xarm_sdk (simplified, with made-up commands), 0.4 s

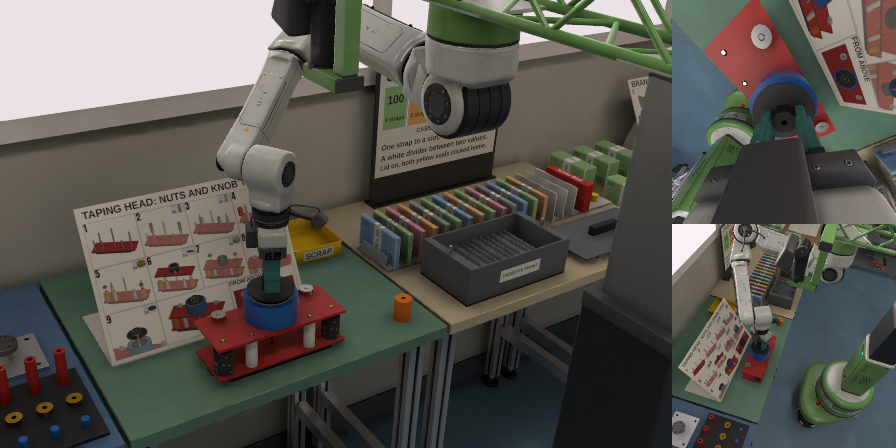R 549 230 160, 0 0 -100, 91 -41 0, 33. Base. Camera -572 830 931, 74 -49 -46, -54 -84 4
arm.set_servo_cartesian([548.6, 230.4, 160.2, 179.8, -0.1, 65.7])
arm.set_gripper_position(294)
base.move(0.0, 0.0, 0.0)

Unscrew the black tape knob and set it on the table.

arm.set_servo_cartesian([548.8, 230.4, 164.2, 180.0, -0.1, 65.5])
arm.set_gripper_position(2)
base.move(-0.1, 0.1, 0.0)
